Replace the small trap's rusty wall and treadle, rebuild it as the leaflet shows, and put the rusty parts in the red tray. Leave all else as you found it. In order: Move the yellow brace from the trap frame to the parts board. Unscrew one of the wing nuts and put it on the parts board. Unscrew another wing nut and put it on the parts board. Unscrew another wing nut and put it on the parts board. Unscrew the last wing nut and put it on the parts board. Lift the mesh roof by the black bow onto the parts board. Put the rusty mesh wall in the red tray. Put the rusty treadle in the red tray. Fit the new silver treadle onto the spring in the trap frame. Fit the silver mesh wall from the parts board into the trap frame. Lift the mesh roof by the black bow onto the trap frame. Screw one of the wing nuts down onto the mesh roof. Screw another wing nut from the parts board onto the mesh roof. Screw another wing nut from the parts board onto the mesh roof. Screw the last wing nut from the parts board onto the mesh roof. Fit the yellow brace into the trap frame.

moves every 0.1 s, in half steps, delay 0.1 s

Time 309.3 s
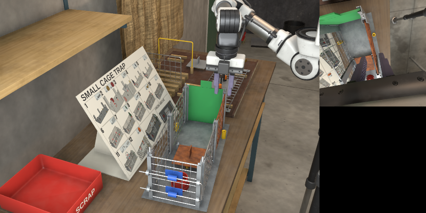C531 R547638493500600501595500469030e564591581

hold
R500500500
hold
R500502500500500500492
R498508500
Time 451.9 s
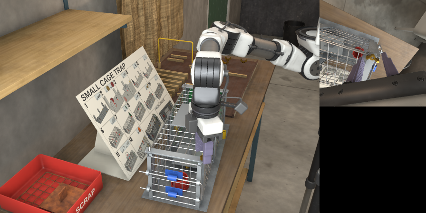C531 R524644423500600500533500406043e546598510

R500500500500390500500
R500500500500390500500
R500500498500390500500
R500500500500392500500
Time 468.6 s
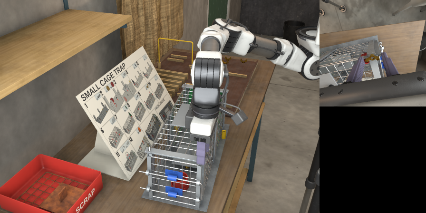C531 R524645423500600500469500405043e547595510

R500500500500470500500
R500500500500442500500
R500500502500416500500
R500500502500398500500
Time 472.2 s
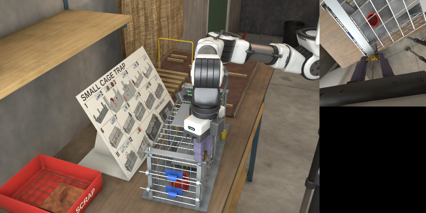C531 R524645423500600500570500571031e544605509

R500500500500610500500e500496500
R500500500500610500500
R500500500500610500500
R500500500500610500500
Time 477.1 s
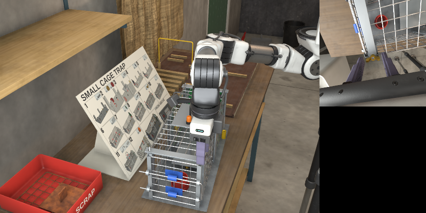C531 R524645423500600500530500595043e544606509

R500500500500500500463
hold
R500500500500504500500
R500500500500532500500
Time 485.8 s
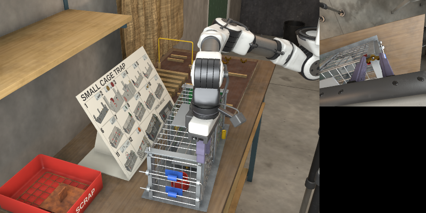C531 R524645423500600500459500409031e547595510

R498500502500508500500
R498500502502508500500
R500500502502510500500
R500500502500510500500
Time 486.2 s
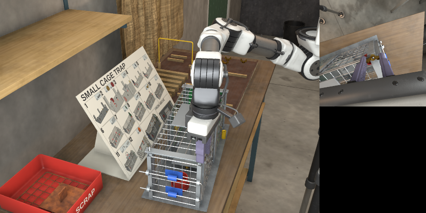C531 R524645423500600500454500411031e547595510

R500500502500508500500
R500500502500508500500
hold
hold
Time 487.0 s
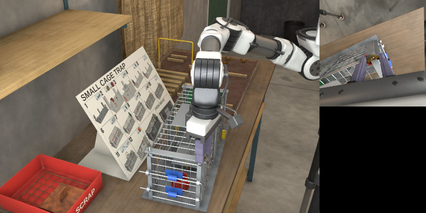C531 R524645423500600500449500414031e547594510

R500500500500508500500
R500500500500508500500
R500500500500508500500
R500498500500508500500
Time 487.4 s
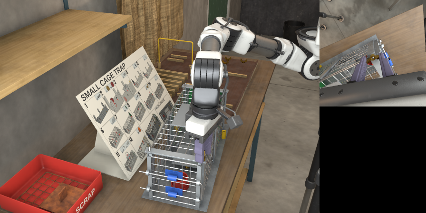C531 R524645423500600500445500416031e547594510

R500498500500508500500
R500498500500508500500
R500498500500508500500
R500498500500506500500
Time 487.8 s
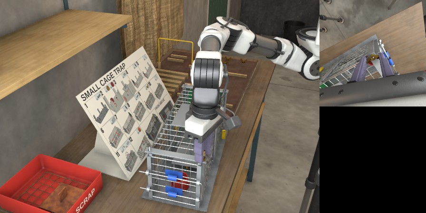C531 R524645423500600500442500419030e547594510

R500500500500506500500
R500500500500508500500
hold
hold
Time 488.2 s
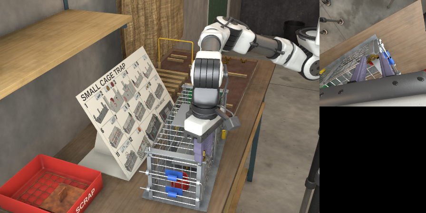C531 R524645423500600500438500421030e548594510

R502500500500500500516
hold
hold
hold
hold
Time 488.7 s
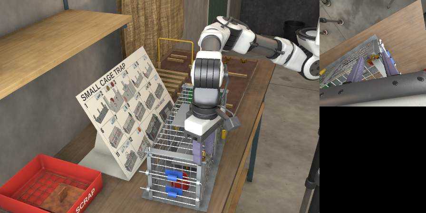C531 R524645423500600500438500421046e548594510

hold
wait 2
R498478500
R498454502
R503426508
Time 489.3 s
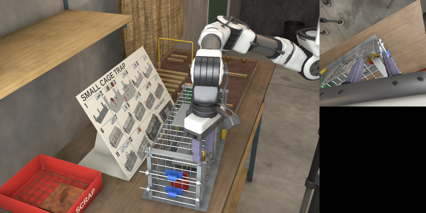C531 R524642423500600500438500422046e548593510

R506414519500498500500
R511426543500486500500e506474534
R515454567502474500500e489496562
R516480589502464500500
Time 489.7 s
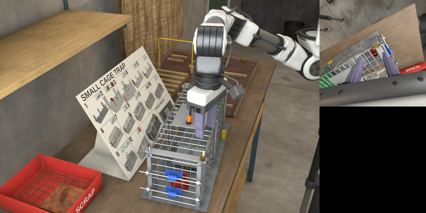C531 R525627429500600500443500418046e550587513

R517492601500462498500
R518498609500462498500
R520498610500462500500e500510609
R522498610502462500500
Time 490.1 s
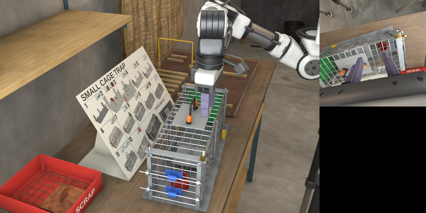C531 R529625450500600499466500406046e548587533

R522498610502462498500
R522498608502462498500
R522498610500462498500e527514602
R522500608500462500500
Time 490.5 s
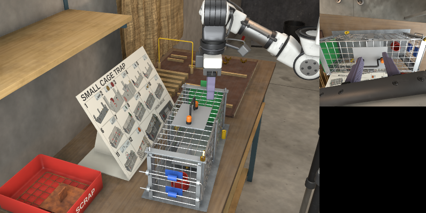C531 R534624472500600500492500400046e551590555

R522502606500462500500
R517506605502466498500
R515508605502472498500e546524590
R515508605502474498500e564504592
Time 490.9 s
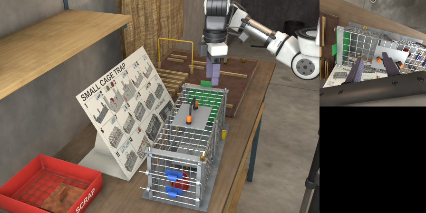C531 R538625493500600500517500401046e558595574

R518508607500474500500e574500591
R520508607500474500500e582500586
R522510608500474500500e589504581
R522508608502474498500e599498574
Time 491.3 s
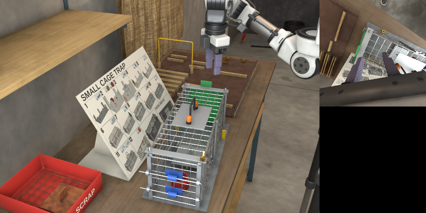C531 R542627515500600500535500406046e573596593

R522508608502474498500e606496565
R522508606502474500500e605498557
R521506604500474500500e608498549
R521506604500474500500e599510542
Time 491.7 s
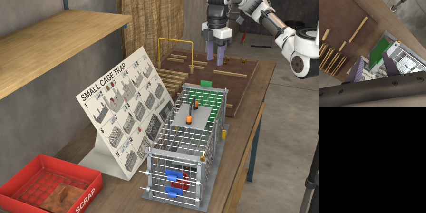C531 R547628537500600500552500414046e594596607

R523508604500476500500e600512533
R523508604500476500500e601504525
R522508606502474500500e600498517
R520510607502474500500e596498510
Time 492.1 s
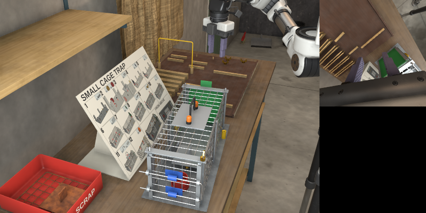C531 R552630559500600499566500425046e615598614

R520514608502474500500e591496502
R522516606500478500500e584500499
R523520604500482500500e578500496
R525528602500486500500e572504494
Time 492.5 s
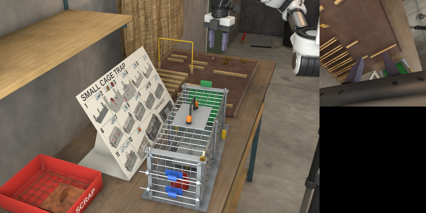C531 R556633580500600499578500437046e634598615

R529532599502490500500
R529534597502492500500e558516494
R528536595500492500500e553506490
R528532595500492500500
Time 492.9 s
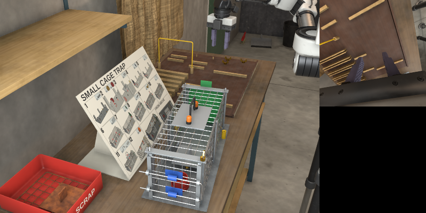C531 R562639601500600500582500443046e648600614

R528532595502490500500
R525534598502490500500
R525536600502492500500e522526500
R527534598500492500500e521500492
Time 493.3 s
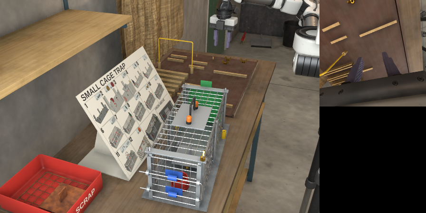C531 R568646621500600500586500449046e655605613

R531534597500492500500
R531532597502492500500
R531534597502492500500
R531536599502490500500
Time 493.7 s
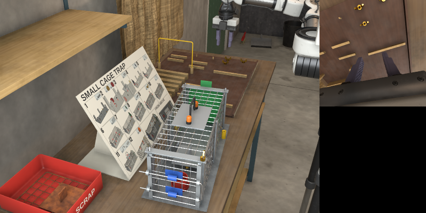C531 R574653641500600500589499454046e659607613

R531536599502490500500
R526542594500492500500
R523550586500494500500
R520562570
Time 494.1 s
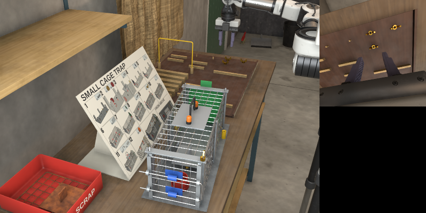C531 R581661660501600499591499459046e658613614

R516568553
R507558529
R503542512
R500522500
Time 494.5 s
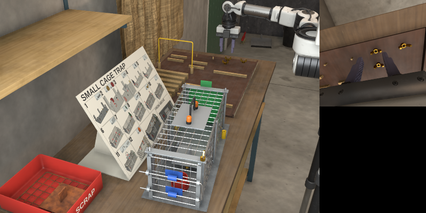C531 R583674670501600499592499460046e655619616

hold
hold
hold
R502504500
R504508498
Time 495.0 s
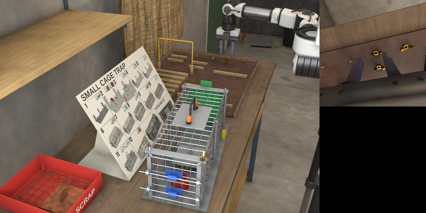C531 R584676669501600500592499460046e656621616

R510514495500500502500
R511516493
R510520495
R504522498502498500500
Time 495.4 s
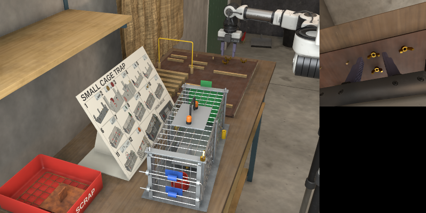C531 R585678668500600500592500460046e658622615

R502518500
R500512500500500500500
hold
hold
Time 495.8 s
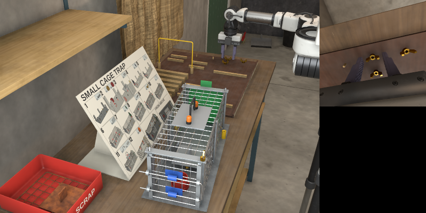C531 R586682668500600500592500460046e659624615

hold
R500500500500500500460
R500500500500500500460
R500500500500500500460
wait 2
R500500500500500500467
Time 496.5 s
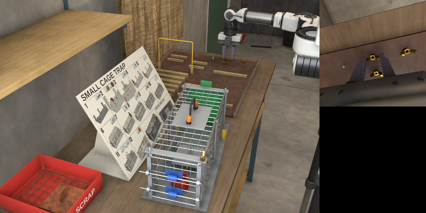C531 R586682668500600500592500460031e659624615

hold
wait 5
R502478502
R502454500
R499428488500498500500
